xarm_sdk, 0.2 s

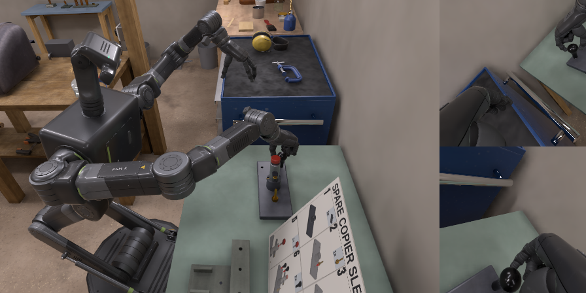R 610 198 894, 0 2 -100, 73 69 1, 20, tips 16 24 124, 14 73 125, 7 45 69, -10 42 62, -22 40 57. L 392 430 1059, 0 0 -100, -100 0 0, 96, tips 15 12 123, 21 -106 124, 4 -106 125, -13 -107 122, -28 -104 102. Base. Camera 681 -625 1617, -26 72 -64, 95 30 -6
right.set_servo_cartesian([609.8, 198.3, 894.2, 179.2, -0.4, 133.4])
right.set_gripper_position(175)
right.move_thumb(15.7, 23.9, 123.5)
right.move_index(14.0, 72.9, 125.1)
right.move_middle(6.5, 44.6, 68.9)
right.move_ring(-9.8, 41.8, 61.8)
right.move_little(-21.8, 40.5, 56.6)
left.set_servo_cartesian([392.5, 429.9, 1058.6, 180.0, -0.1, -90.0])
left.set_gripper_position(850)
left.move_thumb(15.1, 12.0, 123.1)
left.move_index(21.1, -105.7, 124.2)
left.move_middle(4.0, -106.2, 125.3)
left.move_ring(-12.6, -106.9, 121.5)
left.move_little(-28.1, -104.4, 102.2)
base.move(0.0, 0.0, 0.0)

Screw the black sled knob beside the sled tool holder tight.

right.set_servo_cartesian([609.9, 197.9, 893.2, 179.3, -0.4, 133.4])
right.set_gripper_position(169)
right.move_thumb(2.1, 25.5, 123.6)
right.move_index(26.2, 70.2, 125.1)
right.move_middle(6.5, 44.6, 68.1)
right.move_ring(-9.9, 41.8, 61.2)
right.move_little(-21.6, 40.5, 56.7)
left.set_servo_cartesian([392.7, 430.0, 1058.2, 179.9, 0.0, -90.0])
base.move(0.0, -0.1, 0.0)
